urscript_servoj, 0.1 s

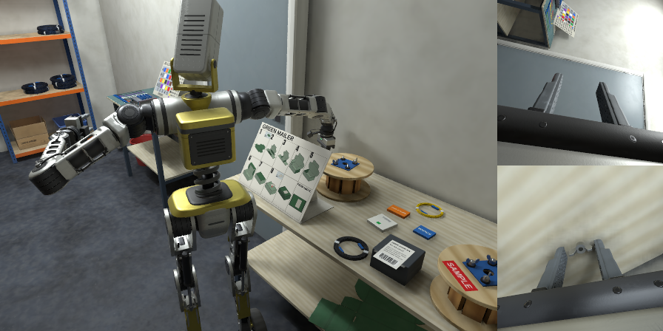R joints 37 77 -71 43 108 -60 56, 287 -685 821, 0 0 -100, 99 -11 0, 41. L joints -52 57 47 120 -26 20 4, 419 394 1129, 91 -41 0, 0 0 100, 50. Torso joints 480. Base. Camera -1119 223 1620, 84 -29 -46, -34 -94 -2
servoj([0.6516, 1.3407, -1.2400, 0.7558, 1.8813, -1.0524, 0.9764]) # right
rq_move(161) # right
servoj([-0.9095, 0.9930, 0.8185, 2.0895, -0.4538, 0.3498, 0.0756]) # left
rq_move(139) # left
set_torso([0.480])
set_base([0.000, 0.000, 0.0000])

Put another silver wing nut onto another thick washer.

servoj([0.6471, 1.3320, -1.2387, 0.7443, 1.8841, -1.0482, 0.9696]) # right
set_base([0.000, 0.000, -0.0003])
